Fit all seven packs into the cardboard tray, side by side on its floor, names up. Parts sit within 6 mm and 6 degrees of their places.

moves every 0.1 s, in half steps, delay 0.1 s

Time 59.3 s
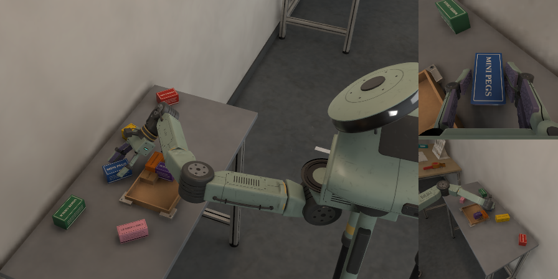C542 R419839585432565466456500590059e488788520

R500460500
R503438492
R508426477
R516438449500502498491
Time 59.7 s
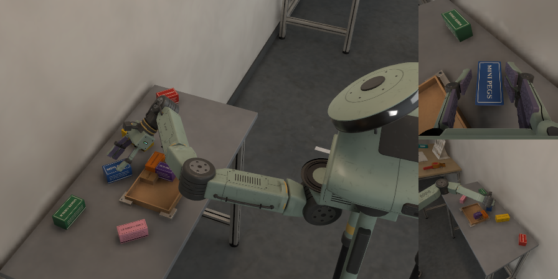C542 R420829584432565466456500590059e489785519

R525462416502504498500
R531484393502504498500
R533496389500504498500
R535502387500504498500
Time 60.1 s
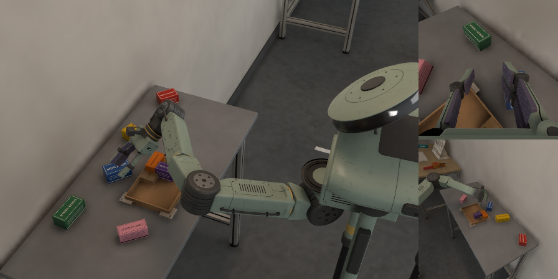C542 R426821565431566469459500591050e491778500

R535504387500506498500
R535504383500506498500
R535504385500504498500
R533510393500504498500
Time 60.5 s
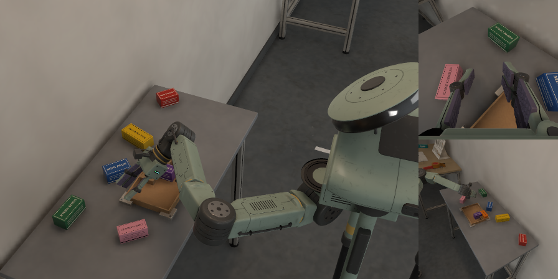C542 R433822544430566473463500593050e501776474

R531516407
R522524428500502498500
R514530451500502498500
R508528471
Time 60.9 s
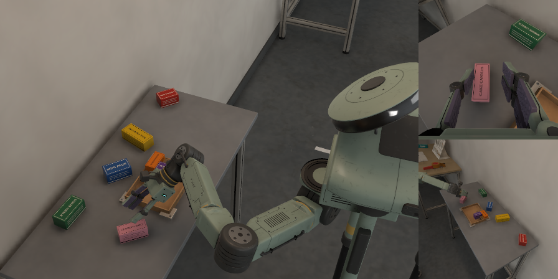C542 R440826523430567475466500594050e513777455

R503514490
hold
hold
R500500500
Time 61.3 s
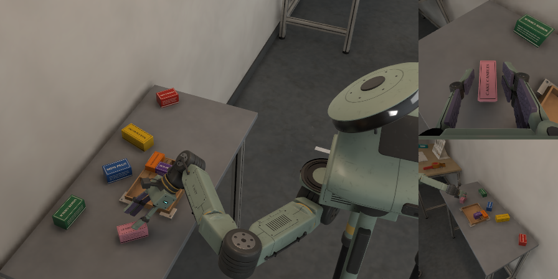C542 R441828520430567475466500594050e516779452

R500508500
R500524500
R500534500
R498536500
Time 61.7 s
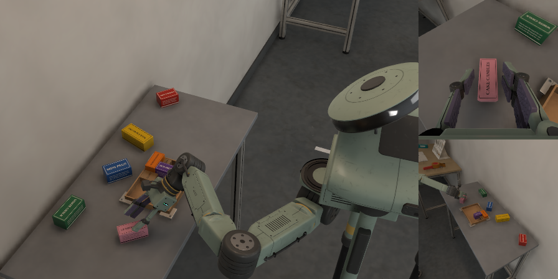C542 R441832520430567475466500594050e515780452

R498526502
hold
R502502500
R502500498500500500486
